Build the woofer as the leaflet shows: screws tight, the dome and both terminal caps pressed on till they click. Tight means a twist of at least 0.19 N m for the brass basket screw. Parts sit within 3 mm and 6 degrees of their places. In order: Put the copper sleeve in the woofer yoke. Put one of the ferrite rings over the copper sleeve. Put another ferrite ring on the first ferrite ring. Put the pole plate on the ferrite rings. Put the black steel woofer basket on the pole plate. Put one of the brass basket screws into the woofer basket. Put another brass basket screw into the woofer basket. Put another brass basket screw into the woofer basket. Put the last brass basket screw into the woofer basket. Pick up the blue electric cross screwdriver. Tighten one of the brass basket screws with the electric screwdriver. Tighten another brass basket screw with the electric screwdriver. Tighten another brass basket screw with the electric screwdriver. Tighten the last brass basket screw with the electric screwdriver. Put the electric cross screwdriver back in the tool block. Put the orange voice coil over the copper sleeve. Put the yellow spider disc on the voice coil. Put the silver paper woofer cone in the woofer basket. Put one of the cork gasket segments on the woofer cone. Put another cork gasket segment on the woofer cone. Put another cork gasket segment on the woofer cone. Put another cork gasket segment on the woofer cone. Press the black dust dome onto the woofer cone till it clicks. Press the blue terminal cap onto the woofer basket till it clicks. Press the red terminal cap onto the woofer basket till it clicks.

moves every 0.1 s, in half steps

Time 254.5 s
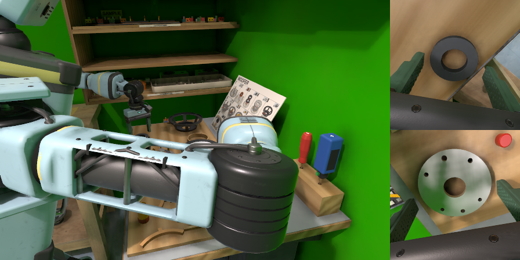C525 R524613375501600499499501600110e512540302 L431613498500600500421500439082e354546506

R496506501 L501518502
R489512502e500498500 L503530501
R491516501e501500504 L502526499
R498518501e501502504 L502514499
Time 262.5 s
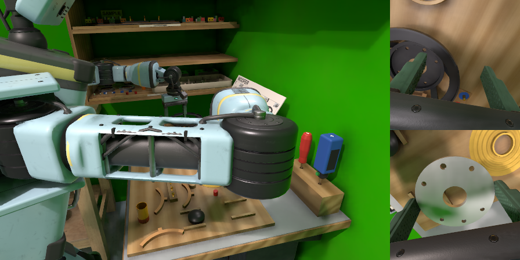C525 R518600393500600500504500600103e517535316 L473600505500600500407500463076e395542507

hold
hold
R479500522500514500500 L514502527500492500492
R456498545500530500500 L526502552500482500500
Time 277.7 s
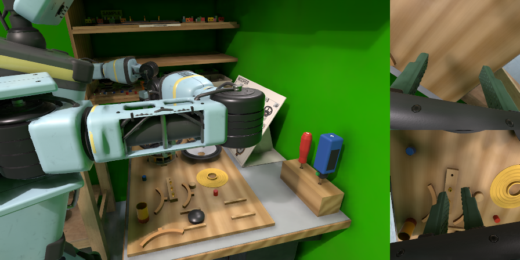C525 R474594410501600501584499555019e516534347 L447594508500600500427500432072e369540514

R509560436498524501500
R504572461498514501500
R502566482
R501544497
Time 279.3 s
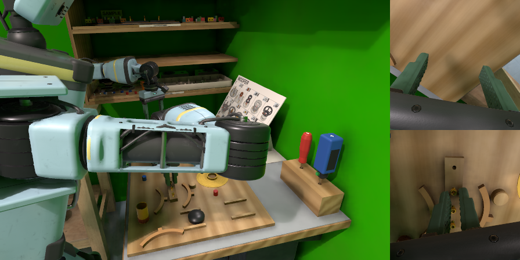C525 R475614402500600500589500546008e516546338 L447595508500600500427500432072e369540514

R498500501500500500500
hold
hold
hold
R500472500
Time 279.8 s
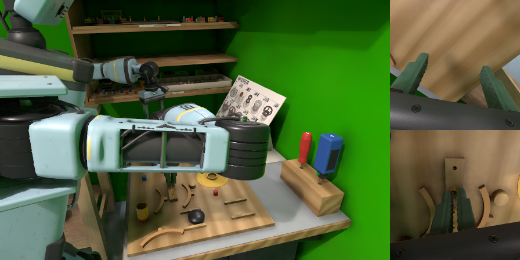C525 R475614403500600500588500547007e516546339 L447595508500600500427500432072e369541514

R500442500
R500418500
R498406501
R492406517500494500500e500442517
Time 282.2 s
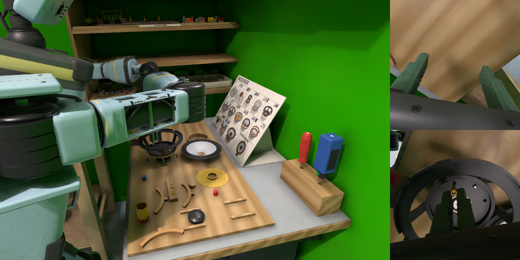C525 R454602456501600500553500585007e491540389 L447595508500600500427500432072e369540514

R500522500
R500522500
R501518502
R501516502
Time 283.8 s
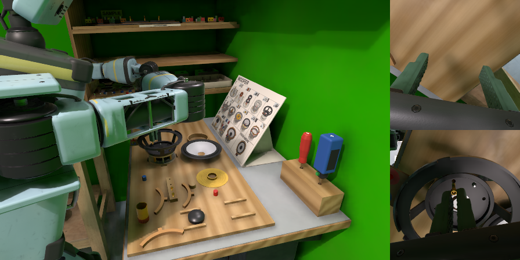C525 R454601456501600500553499585007e491539389 L447595508500600500427500432072e369540514

hold
R498500501497500495500
R497500502492500488500
R497502502491500487500
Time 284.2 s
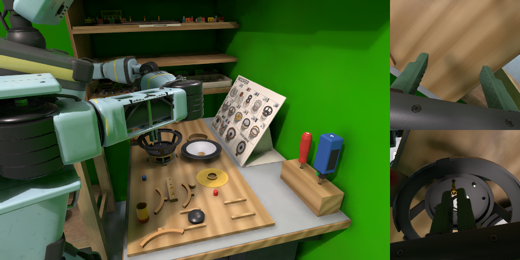C525 R454601456505600497553500585007e489539391 L447594508500600500427500432072e369540514

R498504501492500488500
R500510500
R500518500
R500522500
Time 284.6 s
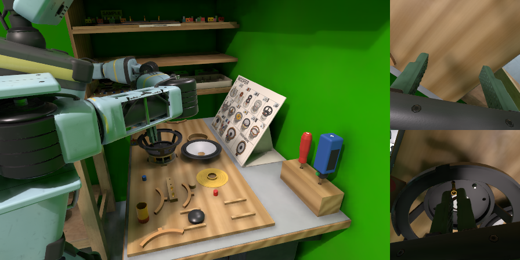C525 R453603456510599494553500585007e486539393 L447595508500600500427500432072e369540514

R500518500
R500516500
R500514500
R500508500
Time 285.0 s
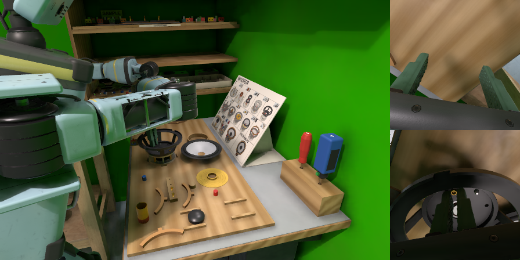C525 R453607456510599494553500585007e486541393 L447595508500600500427500432072e369540514

R500502500
hold
hold
R500500500500500500514
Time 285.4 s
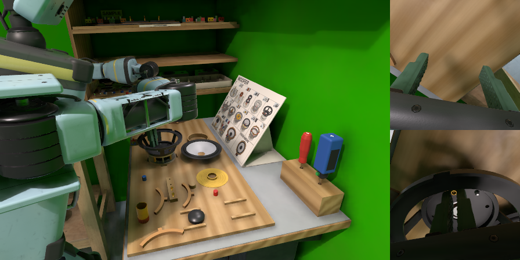C525 R453607456510599494553500585007e486541393 L447595508500600500427500432072e369540514

R500500500500500500505
hold
hold
hold
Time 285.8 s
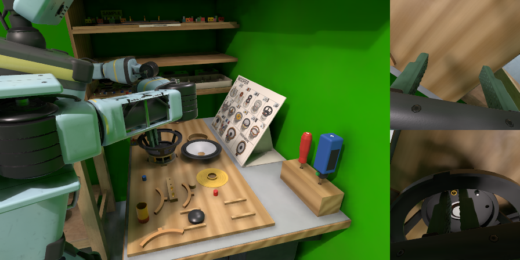C525 R453607456510599494553500585012e486541393 L447595508500600500427500432072e369540514

hold
R500484500
R500458500
R502432496
R505414487500504500500
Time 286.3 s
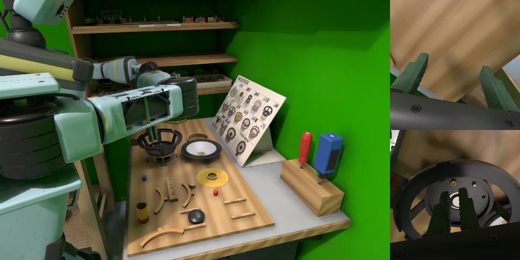C525 R454599456510599494553500585012e487536393 L447595508500600500427500432072e369540514

R514424464503510501506e534450472
R525454434504516502500
R533486414502520503500
R536506407502522503500
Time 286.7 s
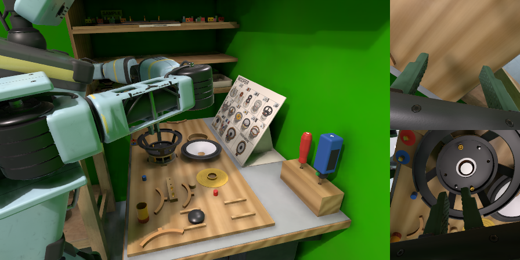C525 R458588443508600496562498579018e498529382 L447594508500600500427500432072e369541514

R538518406503524505500
R538522406503524505500
R535522406503524505500
R535522406502524503500
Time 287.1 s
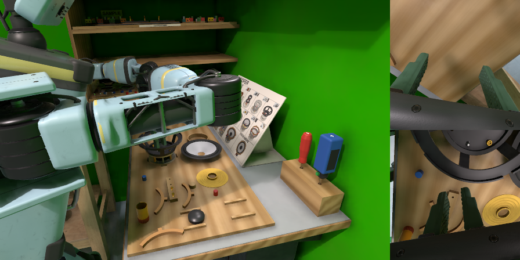C525 R466592423505600498575498567018e510532363 L447595508500600500427500432072e369541514

R536522407501524504500
R536524407501522504500
R535532410502522503500
R531544418502520503500
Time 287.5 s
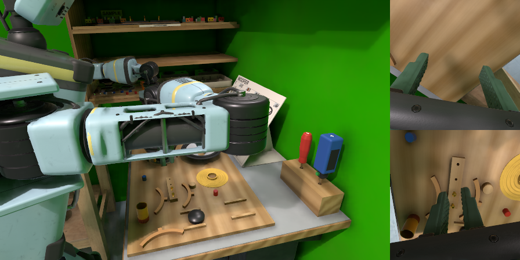C525 R474598403502600499585499553018e517536340 L447595508500600500427500432072e369541514

R523552441501514504500e505522426
R511554473
R502540496500502500500
R498520501
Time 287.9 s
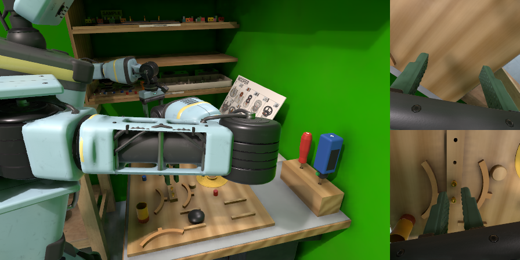C525 R477608395499600500588500547018e517541330 L447595508500600500427500432072e369541514

R500504500
hold
hold
R501518502
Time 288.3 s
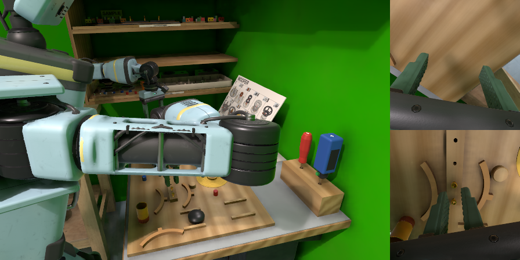C525 R477609395500600500588500547018e517542330 L447595508500600500427500432072e369541514

R501532502
R500528500
R500514500
R499506498
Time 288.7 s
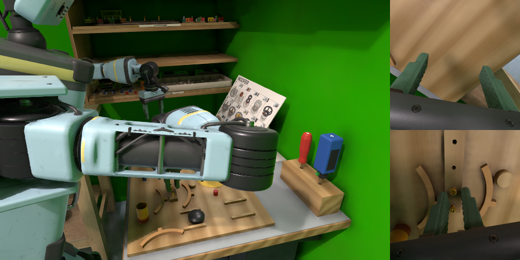C525 R477614395500600500588500547018e517545331 L447595508500600500427500432072e369541514

hold
hold
R500500500500500500482
hold
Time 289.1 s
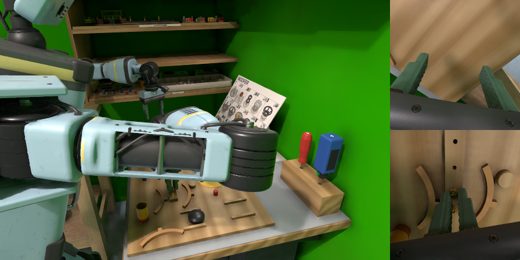C525 R477614395500600500588500547008e517545330 L447595508500600500427500432072e369541514

hold
hold
hold
hold
R500470500
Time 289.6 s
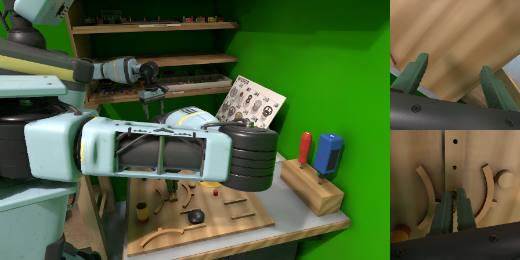C525 R477614395500600500588500547007e517545330 L447595508500600500427500432072e369541514

R500436500
R500410500
R499402506500502500500e502440503
R495406528498512501500
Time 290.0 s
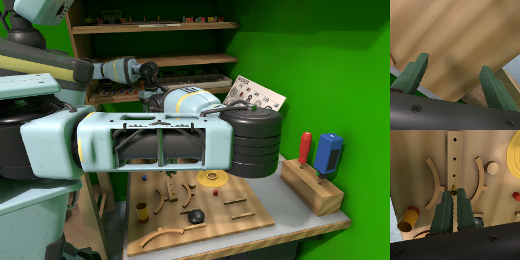C525 R477597396500600501589500546007e518535330 L447594508500600500427500432072e369540514

R490420556498526501500
R485452581498538501500
R483482599500546500500
R483504606500550500500
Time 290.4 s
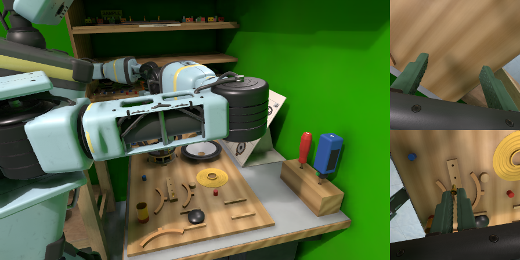C525 R474585412500600500598501521007e516529347 L447595508500600500427500432072e369540514

R483512606500550500500
R482514605502550499500
R481514607502550499500e459500589
R481514607502550499500
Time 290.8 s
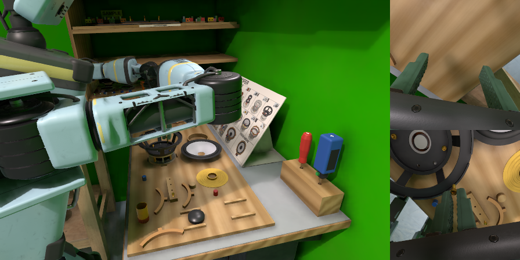C525 R470588435499600499599500484007e508530368 L447595508500600500427500432072e369540514

R483518606502550499500
R484532601502548499500
R488544588502542499500
R494552555502526499500
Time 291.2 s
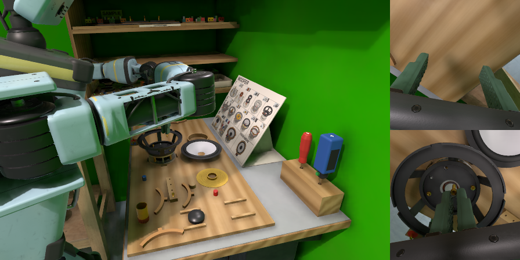C525 R466594456499600499587500451007e495534385 L447595508500600500427500432072e369540514

R499554520502510499500
R502536503
R502512499
hold
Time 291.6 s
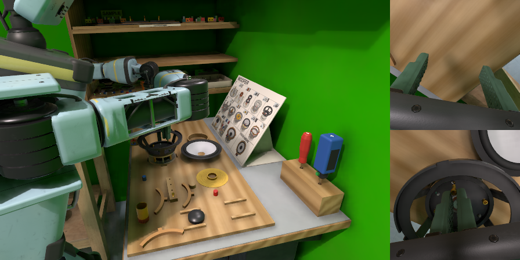C525 R466601459500600500585500447007e493538387 L447594508500600500427500432072e369540514

hold
R500504500
R498506501501500497500
R498514501
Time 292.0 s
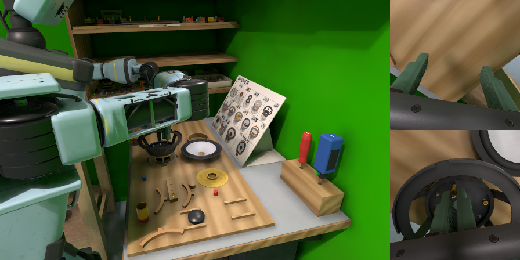C525 R466602459501600500585499447007e493538387 L447595508500600500427500432072e369540514

R500520500
R500522500
R503518501
R502516499
